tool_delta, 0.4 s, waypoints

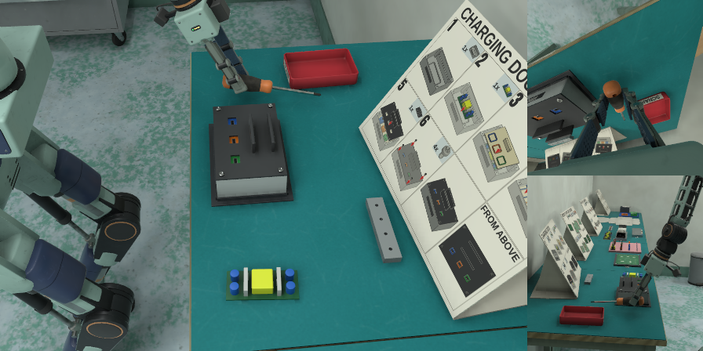R -51 623 844, 43 90 -2, 5 0 100, 32. Base. Camera 687, 0 74 68, 100 0 0

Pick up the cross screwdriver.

R505521475506513515468 B500500500
